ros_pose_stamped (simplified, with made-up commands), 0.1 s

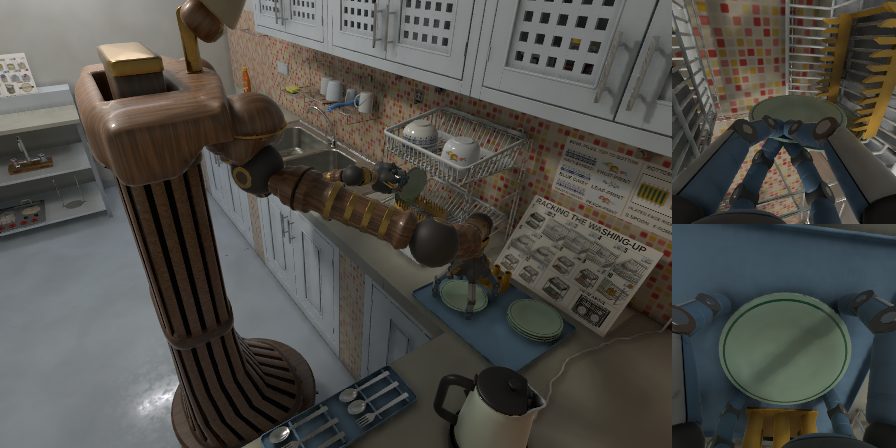R 688 -454 22, 0 0 -100, 62 78 0, 168, tips 0 -93 179, 94 0 179, 0 95 179, -94 0 179. L 825 57 210, 95 6 -31, -18 -70 -69, 6, tips 0 11 178, 11 1 179, 0 -15 177, -12 -2 178. Base. Camera -224 -1110 980, 44 72 -54, 85 -52 0
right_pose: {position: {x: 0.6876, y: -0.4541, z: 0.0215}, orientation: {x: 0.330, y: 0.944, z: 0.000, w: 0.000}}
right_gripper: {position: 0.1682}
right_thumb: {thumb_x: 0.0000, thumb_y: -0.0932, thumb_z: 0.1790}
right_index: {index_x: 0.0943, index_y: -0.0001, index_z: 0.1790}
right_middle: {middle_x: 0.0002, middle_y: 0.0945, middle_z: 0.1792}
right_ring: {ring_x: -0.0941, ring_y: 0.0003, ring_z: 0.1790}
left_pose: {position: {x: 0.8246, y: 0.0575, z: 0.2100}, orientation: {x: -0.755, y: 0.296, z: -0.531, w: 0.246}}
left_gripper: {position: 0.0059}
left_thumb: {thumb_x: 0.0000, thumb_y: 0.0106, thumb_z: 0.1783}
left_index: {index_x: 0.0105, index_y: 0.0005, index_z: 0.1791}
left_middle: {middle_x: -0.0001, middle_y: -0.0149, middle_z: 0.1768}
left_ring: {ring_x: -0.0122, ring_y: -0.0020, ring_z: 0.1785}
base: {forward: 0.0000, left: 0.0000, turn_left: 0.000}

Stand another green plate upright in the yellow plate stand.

right_pose: {position: {x: 0.6873, y: -0.4539, z: 0.0222}, orientation: {x: 0.330, y: 0.944, z: 0.000, w: 0.001}}
right_gripper: {position: 0.1639}
right_thumb: {thumb_x: 0.0000, thumb_y: -0.0918, thumb_z: 0.1790}
right_index: {index_x: 0.0903, index_y: -0.0002, index_z: 0.1790}
right_middle: {middle_x: 0.0002, middle_y: 0.0905, middle_z: 0.1792}
right_ring: {ring_x: -0.0891, ring_y: 0.0003, ring_z: 0.1790}
left_pose: {position: {x: 0.8357, y: 0.0584, z: 0.1949}, orientation: {x: -0.753, y: 0.297, z: -0.535, w: 0.243}}
left_gripper: {position: 0.0000}
left_thumb: {thumb_x: 0.0030, thumb_y: -0.0063, thumb_z: 0.1681}
left_index: {index_x: -0.0099, index_y: 0.0016, index_z: 0.1655}
left_middle: {middle_x: 0.0059, middle_y: -0.0055, middle_z: 0.1714}
left_ring: {ring_x: 0.0068, ring_y: 0.0090, ring_z: 0.1665}
base: {forward: 0.0001, left: -0.0001, turn_left: 0.000}
